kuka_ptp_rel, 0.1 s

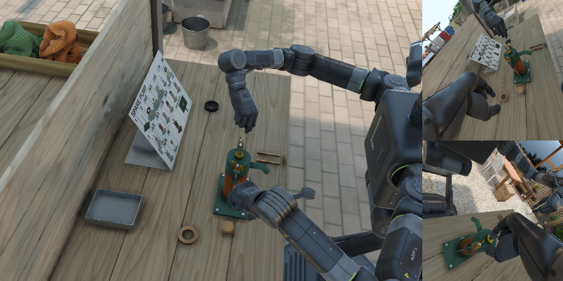R joints 91 24 -72 67 122 -96 -82, 491 -64 1063, 5 11 -99, -64 77 6, 10, tips 16 29 124, 15 64 125, 7 44 74, -9 40 66, -21 39 59. L joints 88 71 -63 100 112 -75 -28, 449 301 1105, 4 -7 -100, -53 85 -9, 9, tips 16 -29 125, 15 -63 125, 6 -44 74, -10 -40 66, -21 -39 59. Torso joints 294. Base. Camera 492 947 2000, 7 -70 -71, -99 -16 6

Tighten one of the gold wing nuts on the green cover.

R: PTP_REL {A1 0.97, A2 -1.44, A3 -1.35, A4 -2.51, A5 1.18, A6 -2.28, A7 -4.36}
R: GRIP(10.0)
L: PTP_REL {A1 0.13, A2 -0.03, A3 0.06, A4 -0.01, A5 0.02, A6 -0.12, A7 0.08}
L: GRIP(8.9)
SET_torso({t1 -0.9})
